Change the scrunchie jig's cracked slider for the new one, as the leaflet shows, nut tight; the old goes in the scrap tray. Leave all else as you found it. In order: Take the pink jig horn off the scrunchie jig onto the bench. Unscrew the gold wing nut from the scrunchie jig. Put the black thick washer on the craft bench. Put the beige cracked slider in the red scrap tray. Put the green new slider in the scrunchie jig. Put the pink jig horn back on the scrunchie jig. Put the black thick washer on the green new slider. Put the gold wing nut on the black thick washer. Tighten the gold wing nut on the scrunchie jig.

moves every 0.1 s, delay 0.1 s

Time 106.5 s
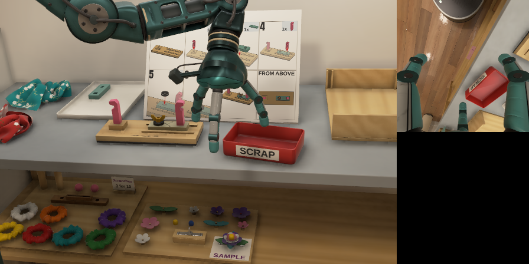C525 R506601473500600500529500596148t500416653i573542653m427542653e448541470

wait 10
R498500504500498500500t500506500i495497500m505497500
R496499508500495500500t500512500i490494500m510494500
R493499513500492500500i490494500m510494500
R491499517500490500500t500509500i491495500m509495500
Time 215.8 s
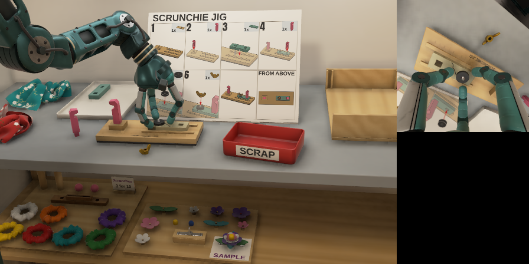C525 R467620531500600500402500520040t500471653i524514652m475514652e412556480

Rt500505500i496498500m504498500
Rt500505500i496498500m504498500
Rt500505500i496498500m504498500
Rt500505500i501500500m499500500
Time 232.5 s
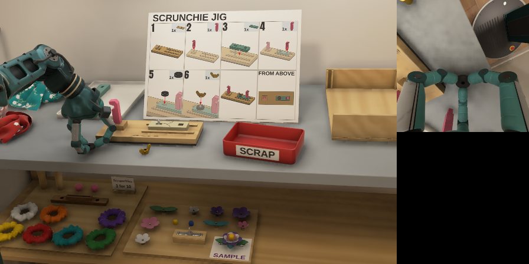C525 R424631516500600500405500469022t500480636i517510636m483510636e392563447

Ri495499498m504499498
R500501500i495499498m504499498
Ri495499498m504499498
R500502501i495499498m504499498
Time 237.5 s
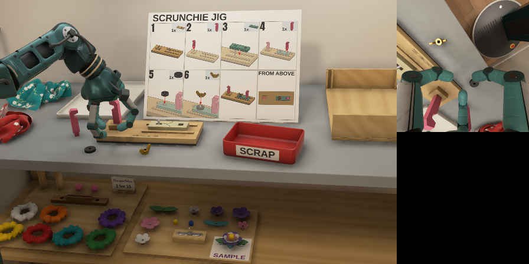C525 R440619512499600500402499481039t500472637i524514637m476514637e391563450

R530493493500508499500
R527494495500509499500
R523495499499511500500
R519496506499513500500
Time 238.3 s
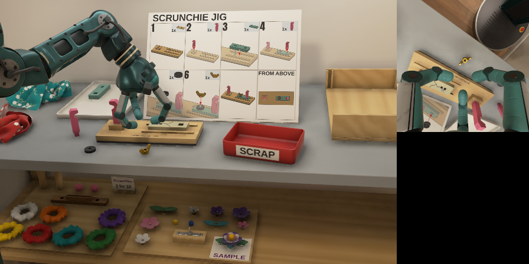C525 R460615514500600500402500518039t500472637i524514637m476514637e401562464

R514498513499516500500
R514499513499516500500
R513499514500516500500
R513498513500516500500
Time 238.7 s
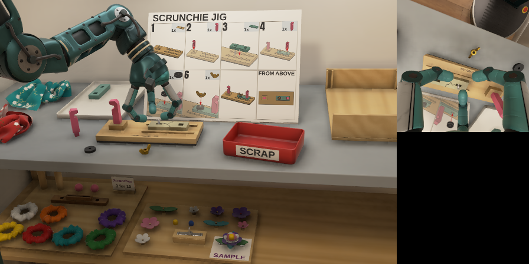C525 R466615520500600500409500542039t500472637i524514637m476514637e409559474

R513498512500515500500
R511499511500513500500
R508499509500511500500
R506499507500509500500
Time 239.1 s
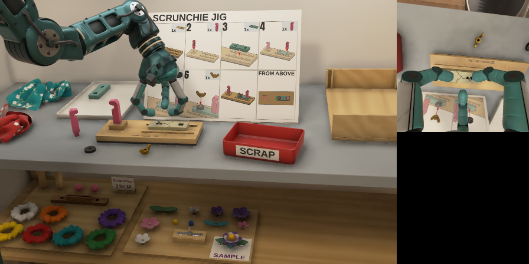C525 R471614525500600500420500560039t500472637i524514637m476514637e416554483

R505500505500506500500
hold
hold
hold
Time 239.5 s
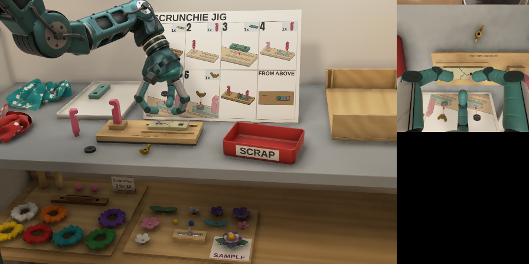C525 R473614527500600500425500566039t500472637i524514637m476514637e419551487

Rt500498502i502501502m498501502
Rt500487510i512507510m488507510
Rt500466517i530517517m470517517
Rt500452514i540523514m460523514
Ri537521506m463521506
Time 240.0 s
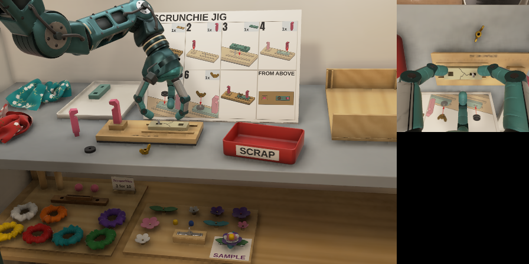C525 R473614527500600500425500566081t500450651i542524651m458524651e419552487

Rt500474499i524514499m477514499
Rt500489498
Ri504502499
hold
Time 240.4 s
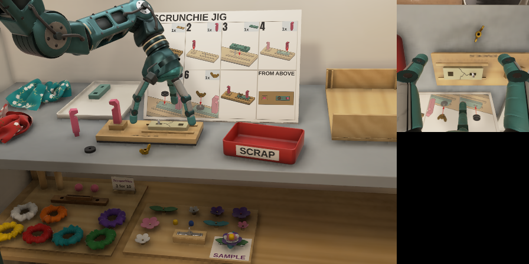C525 R472614527500600500425500566148t500416653i573542653m428542653e419552487

Rt500510500i495497500m505497500
R500502500t500514500i490495500m510494500
R500504501i491495500m510494500
R500504501t500507499i491495499m510494499
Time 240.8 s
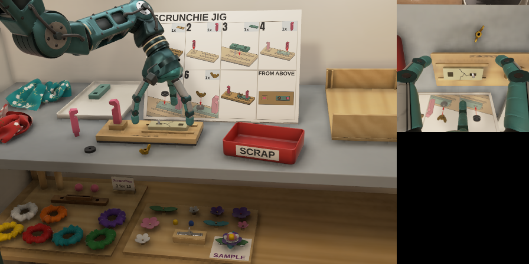C525 R472615527500600500425500566133t500427653i566538653m435538653e419552487

R500504501t500505500i491495500m510494500
R500505500t500504500i491495500m510494500
R500506500t500505500i490494500m511494500
R500506500t500506500i491495500m511494500
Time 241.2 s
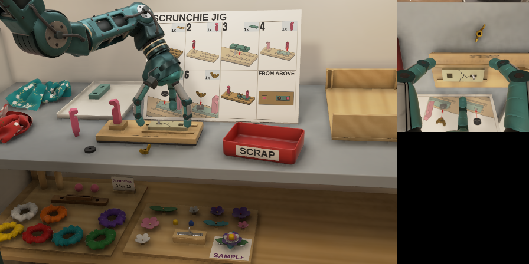C525 R472617527500600500425500566112t500433653i556532653m446531652e419551487

R500505500t500507500i491495500m511494500
R500505500t500508500i490494500m511494500
R500506500t500508500i490494500m511494500
R499506500t500509500i490494500m510494500
